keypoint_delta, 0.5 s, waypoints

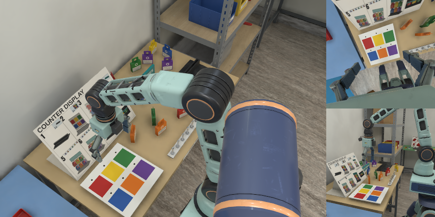R -176 924 557, 0 100 0, 58 0 81, 138. Base. Camera 2018, 0 79 62, 100 0 0

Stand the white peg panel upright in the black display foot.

R500500500500500500500500500 B506536519
